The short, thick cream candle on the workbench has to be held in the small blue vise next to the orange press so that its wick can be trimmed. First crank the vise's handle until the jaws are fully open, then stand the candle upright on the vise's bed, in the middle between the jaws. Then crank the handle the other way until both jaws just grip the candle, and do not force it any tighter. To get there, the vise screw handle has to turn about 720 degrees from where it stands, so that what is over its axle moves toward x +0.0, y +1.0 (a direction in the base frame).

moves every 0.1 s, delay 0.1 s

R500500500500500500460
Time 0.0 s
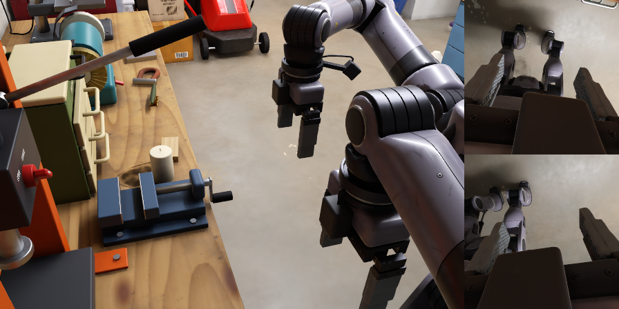C537 R527615413500600500474500596094e568571472 L534606329500600500473500596094e554570263

R497505503499500503460
R492513507498500507460
R489518509497500510500
R487520509498500510500e481587500
R487521507498500509469e485581492
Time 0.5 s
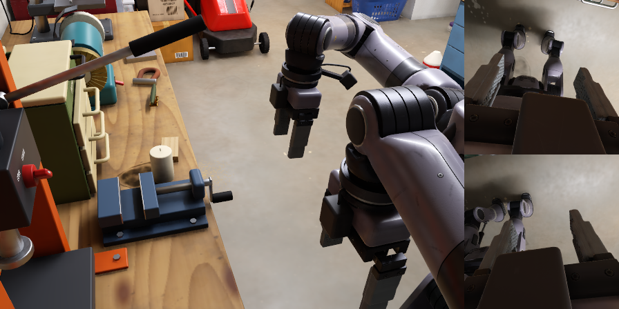C537 R523620416489599496473501596056e566587475 L534606329500600500474500596094e554570263

R488522509499500508500e498560491
R488522510499500508500e509546492
R482528513498500510500e521543493
R477537515497501513500e535541495
R474543515496501515500e544532497
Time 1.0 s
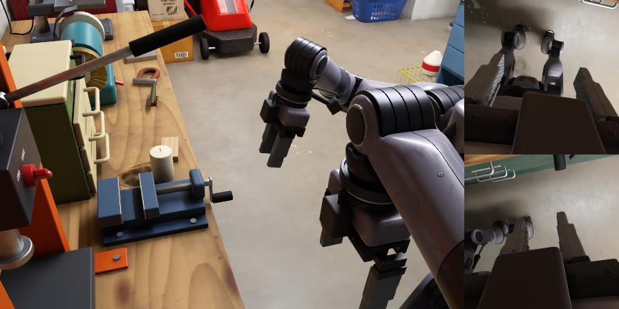C537 R515633421473596492473501596039e566620470 L534607329500600500474500596094e554570263

R473542513497500516500e545519499
R474537509497500516500e538517495
R476531505497500515500
R481525501497500512500
R487518499498500508500e512507496
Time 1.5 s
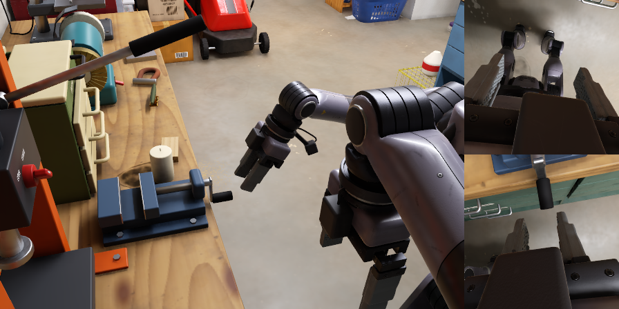C537 R501654426447584486474500596039e588635467 L534606329500600500473500596094e554570263

R493510498e505499501
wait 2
R500500500
R499501500500500500492
R493509500e497490506
R487519499e492485508
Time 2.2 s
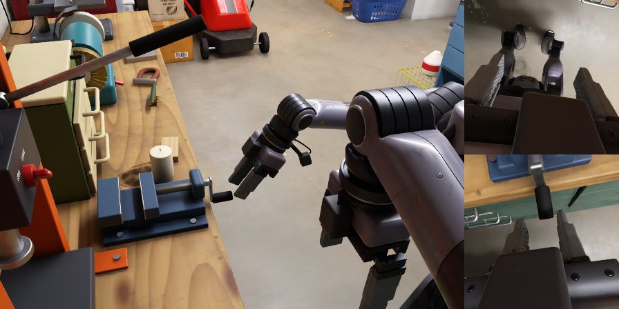C537 R499657426445582485474500596039e589635467 L534606329500600500473500596094e554570263

R486521499e490485508
R488517499e490486508
R492512499e493489505
R495508499e496496502
hold
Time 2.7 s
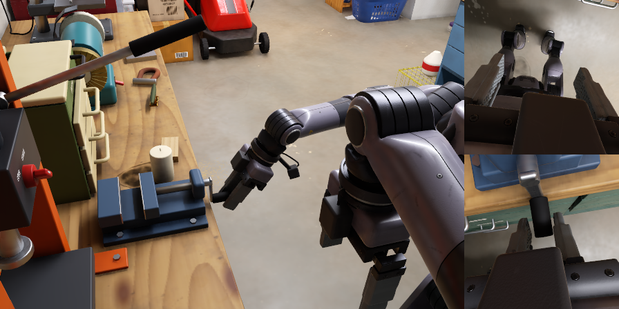C537 R493666425445582485474500597031e584627471 L534606329500600500474500596094e554570263

hold
R500499500500500500488
R500500500
hold
hold
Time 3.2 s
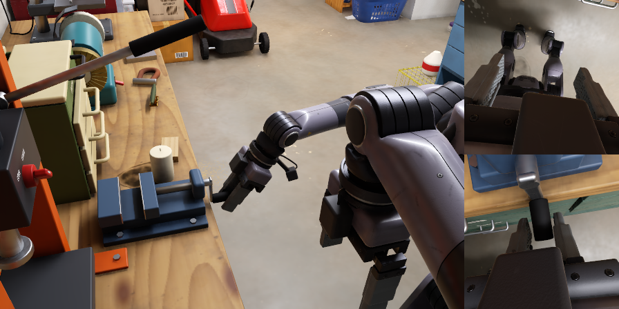C537 R492666425445582485474500597021e584627471 L534606329500600500473500596094e554570263

hold
hold
R498499507
R496497515
R493490524
R492482528
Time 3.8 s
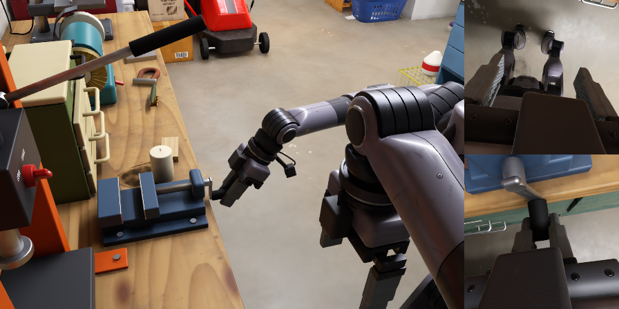C537 R491666429445582485474500596021e585627471 L533607329500600500474500596094e554570263

R493473524
R495465517
R497461507
R499458498
R502461487
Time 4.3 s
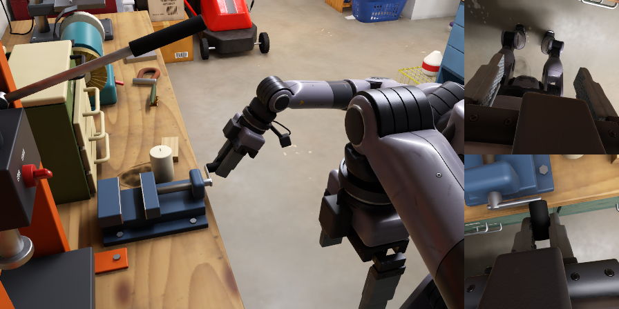C537 R489651437446583485474500596022e584623473 L533607330500600500473500596094e554570263

R504467479
R506476473
R508486467
R509498464
R509510465
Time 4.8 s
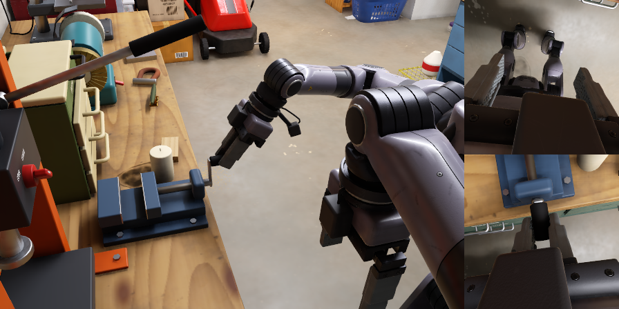C537 R492638425445582486474499597022e577616475 L534606329500600500473500596094e554570263

R508522470
R507530475
R505537485
R503539494
R501539504
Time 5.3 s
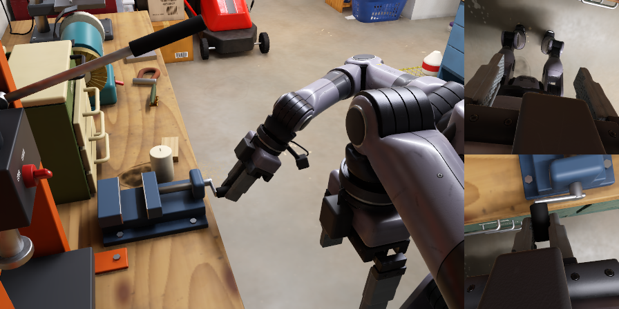C537 R495651413444582486474499596022e573610475 L534607329500600500474500596094e554570263

R498538512
R496533520
R495527526
R493517532
R492506535
